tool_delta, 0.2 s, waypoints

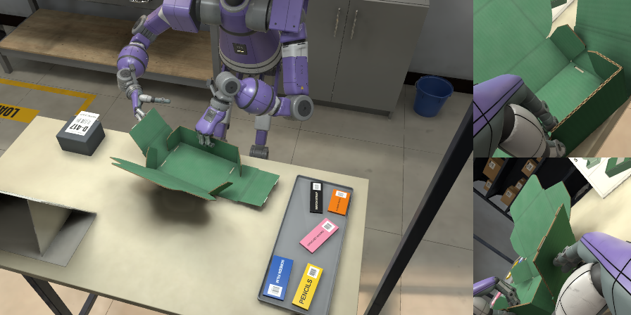R -293 1021 1152, 93 14 -33, -35 7 -94, 96, tips 15 -13 123, 21 107 124, 4 107 125, -13 107 121. L -122 1059 1042, 0 100 4, 64 -3 77, 0, tips 16 -37 124, 22 -54 126, 4 -51 125, -12 -47 121. Base. Camera 1916, -1 74 67, 100 2 0

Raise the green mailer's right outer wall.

R499500501500501500500t500500500i500499500m500499500r500500500 L500501501500500500503t500501500i500499500m500497500r500499500 B500500500
